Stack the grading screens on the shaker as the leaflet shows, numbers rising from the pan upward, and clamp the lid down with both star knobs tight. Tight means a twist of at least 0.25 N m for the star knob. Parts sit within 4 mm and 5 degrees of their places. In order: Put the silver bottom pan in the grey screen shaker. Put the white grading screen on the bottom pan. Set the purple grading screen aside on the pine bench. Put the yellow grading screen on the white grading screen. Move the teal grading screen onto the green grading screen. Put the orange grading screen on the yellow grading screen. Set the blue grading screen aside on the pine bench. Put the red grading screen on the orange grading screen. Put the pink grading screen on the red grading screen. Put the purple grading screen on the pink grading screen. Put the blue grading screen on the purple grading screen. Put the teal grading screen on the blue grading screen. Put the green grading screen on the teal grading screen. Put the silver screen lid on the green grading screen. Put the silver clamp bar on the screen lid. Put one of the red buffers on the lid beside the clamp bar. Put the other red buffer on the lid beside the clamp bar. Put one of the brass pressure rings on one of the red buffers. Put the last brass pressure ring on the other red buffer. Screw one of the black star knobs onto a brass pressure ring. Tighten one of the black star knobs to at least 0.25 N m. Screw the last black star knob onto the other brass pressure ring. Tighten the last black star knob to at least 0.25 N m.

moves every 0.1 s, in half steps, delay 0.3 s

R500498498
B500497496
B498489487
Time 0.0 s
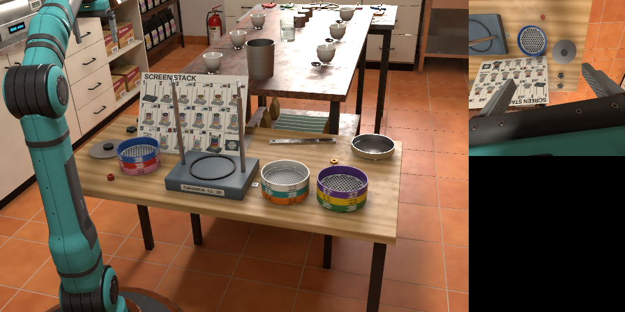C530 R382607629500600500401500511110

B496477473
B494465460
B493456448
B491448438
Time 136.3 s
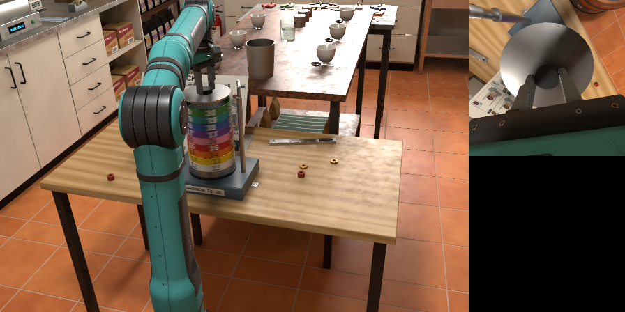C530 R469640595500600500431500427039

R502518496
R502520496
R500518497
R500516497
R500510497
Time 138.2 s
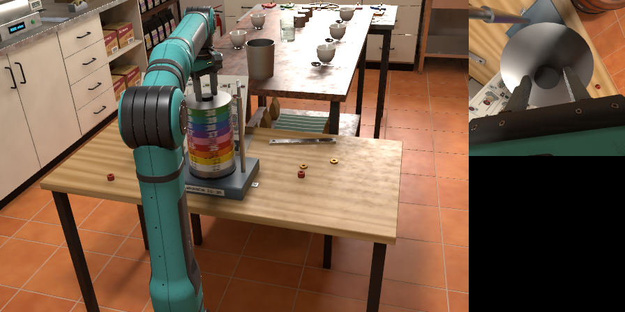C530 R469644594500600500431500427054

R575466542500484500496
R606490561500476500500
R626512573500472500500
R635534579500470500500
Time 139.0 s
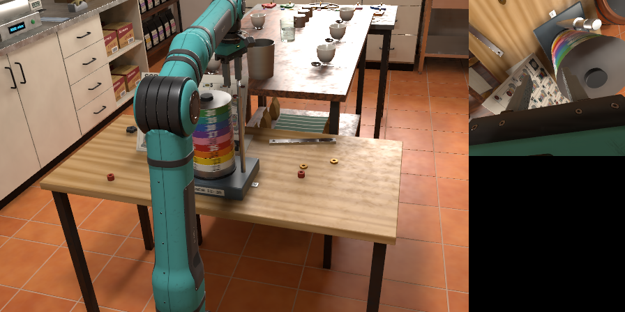C530 R495640610499600500448499415050

R610614565501474497500
R608618562501474497500
R608618561500474500500
R607620563500476500500
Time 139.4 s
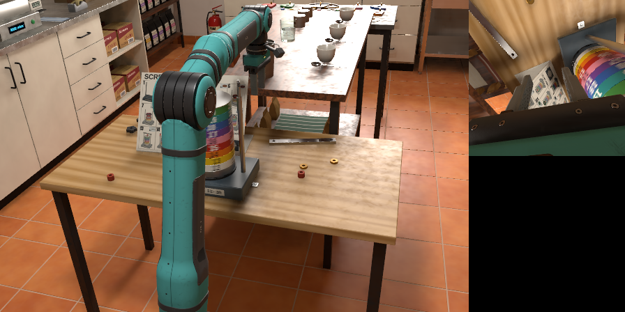C530 R514656622500600500461500408050

R602620565500476500500
R598624569502476499500
R591624571502476499500
R581622570502478498500
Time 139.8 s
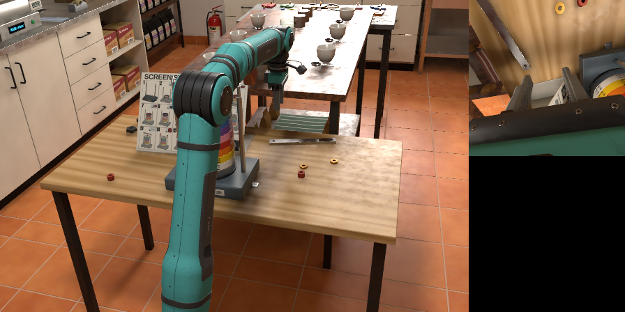C530 R531676633499600500475499403050

R570612568502480498500
R556596560502484498500
R543580551500486500500
R526556537500490500500
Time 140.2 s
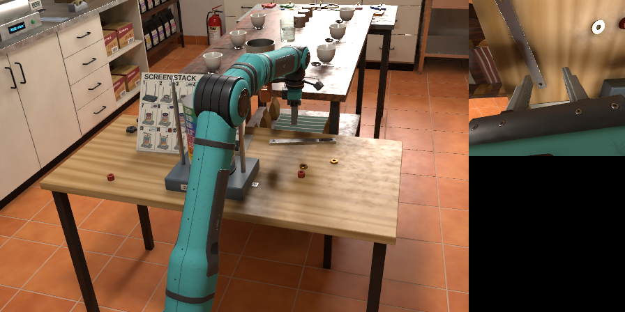C530 R545696644500600500487500401050

R514538525
R507518514502496500500
hold
hold
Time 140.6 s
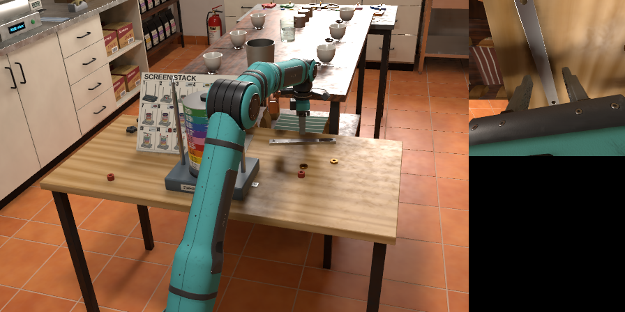C530 R550707652500600499494499400050

hold
R500506498
R500516498
R500530498
R500538498
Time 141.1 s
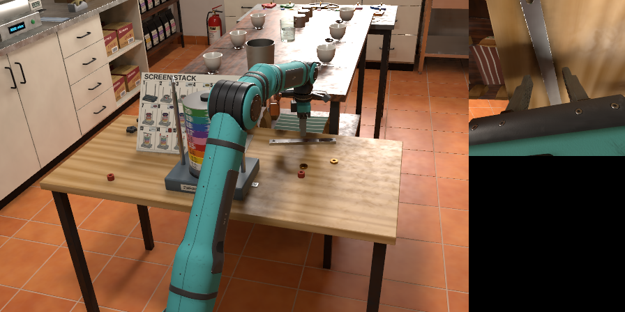C530 R551709653500600500495500400050

R500540498
R500538498
R500532498
R500524498
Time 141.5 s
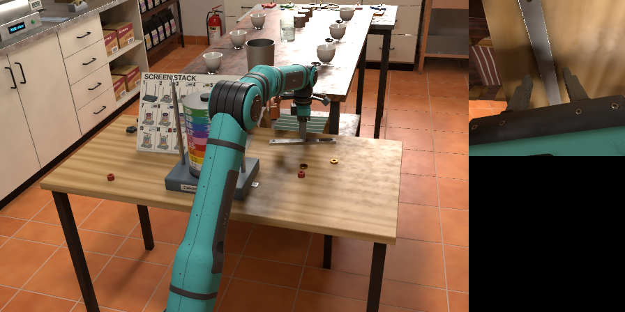C530 R551714653500600500495500400050

R500514498
hold
hold
hold
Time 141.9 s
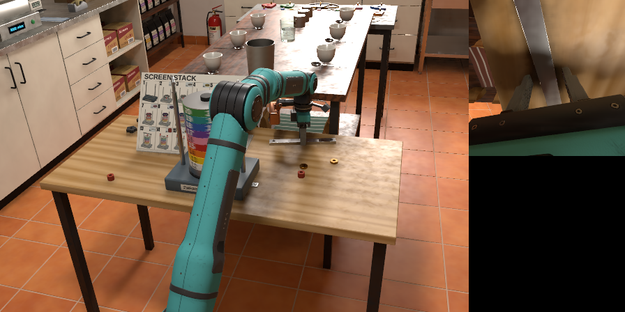C530 R551719653500600500495500400050

R500496498500500500460
R500496498500500500460
R500496498500500500460
R500498498500500500472
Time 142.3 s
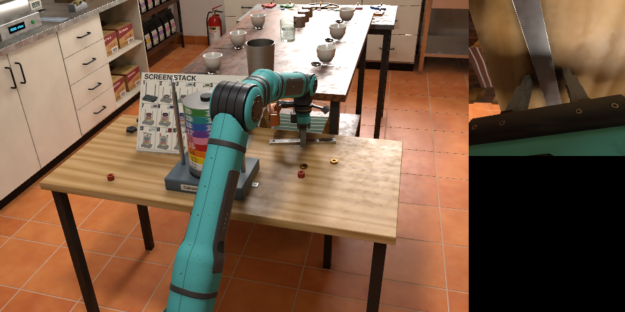C530 R551720653500600500495500400046

R500496498
R500484498
R500468496
R497440488
R493412476500502500500
R478384455500506500500
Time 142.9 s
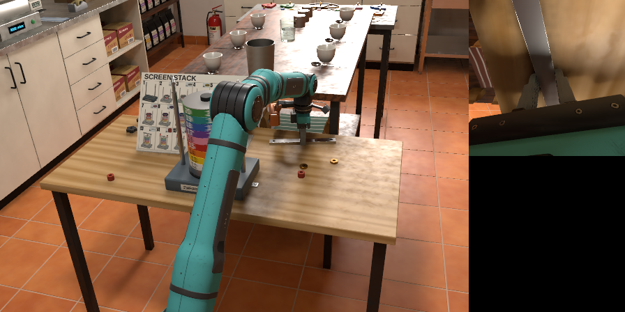C530 R551719653500600500495500400028

R460366434500508500500
R439358420500510500500
R423356416500512500500
R412360420500512500500
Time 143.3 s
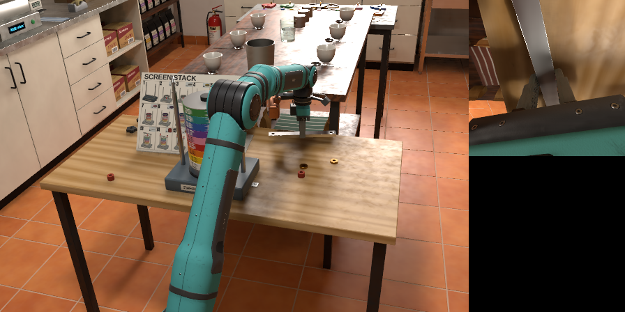C530 R549706649500600500493500400028

R405362424500512500500
R402364424500512500500
R402364423500514500500
R403364422500514500500
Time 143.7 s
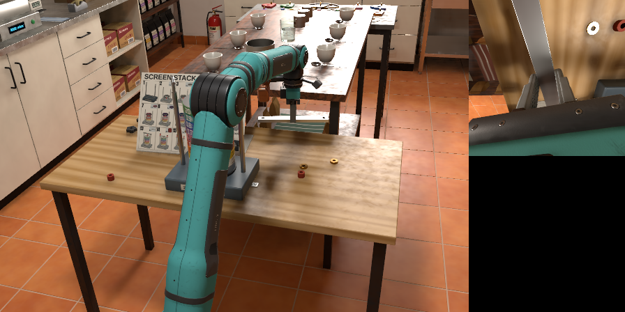C530 R537684636500600500487500401028

R401364422498514502500
R399366422498514502500
R397366422498514502500
R399366421500514500500
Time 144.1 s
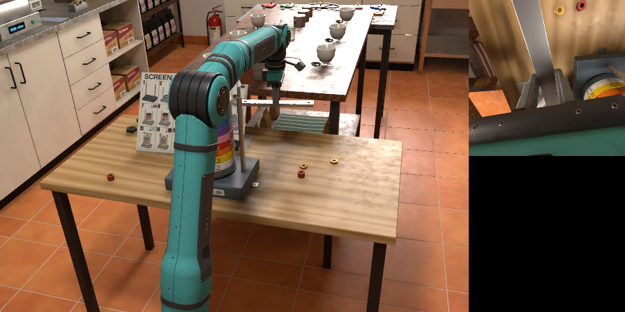C530 R521662624501600501480501402028

R398366419500512500500
R399372414
R397380408500506500500
R399404397501506502500
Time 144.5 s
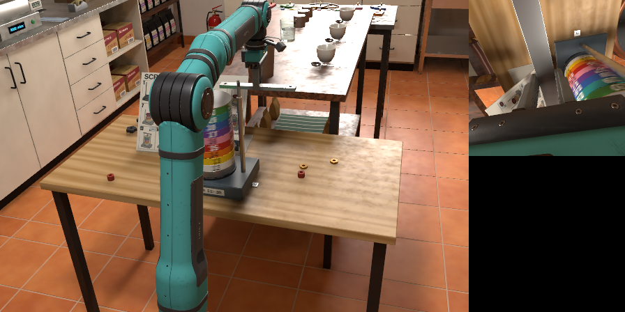C530 R505642612500600500472500404028

R403430392
R414464400
R427488415498500501500
R446506440
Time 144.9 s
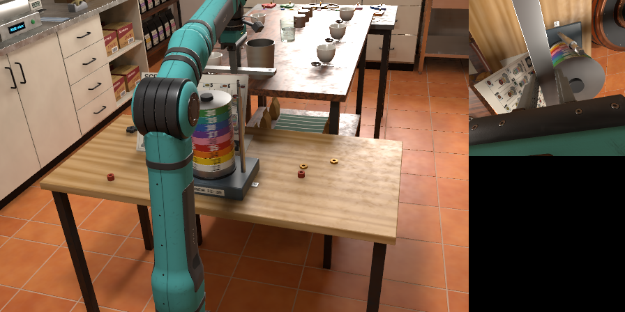C530 R489624598501600501468501405028

R463510460498498501500
hold
R492502488
hold
